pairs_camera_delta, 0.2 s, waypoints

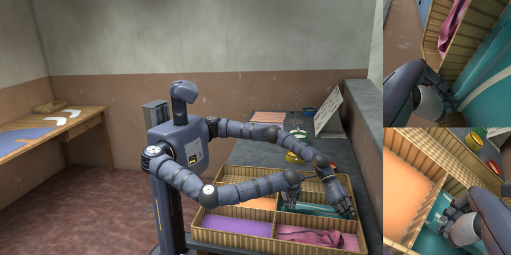R 408 334 1310, 9 93 36, 32 -36 88, 0, tips 17 36 123, 20 52 124, 5 46 125, -12 47 122, -28 90 109. L 608 347 1227, 57 82 10, 33 -34 88, 0, tips 16 -31 123, 20 -45 124, 5 -46 124, -12 -47 121, -28 -90 109. Base. Camera 1630, -8 -94 -34

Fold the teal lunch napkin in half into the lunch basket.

R: position x=+0 y=+8 z=-1 rotation rx=+0.0 ry=+0.0 rz=+0.0 grip=+1 thumb thumb_x=-1 thumb_y=+8 thumb_z=-3 index index_x=+1 index_y=-3 index_z=-2 middle middle_x=+0 middle_y=-4 middle_z=-2 little little_x=+0 little_y=+0 little_z=+0 | L: position x=+0 y=+7 z=-2 rotation rx=-0.1 ry=+0.0 rz=-0.1 thumb thumb_x=+1 thumb_y=-10 thumb_z=-3 index index_x=+0 index_y=+6 index_z=-3 middle middle_x=+0 middle_y=+1 middle_z=-1 ring ring_x=+0 ring_y=+0 ring_z=+0 little little_x=+0 little_y=+0 little_z=+0 | base forward=+0 left=+0 turn_left=+0.0
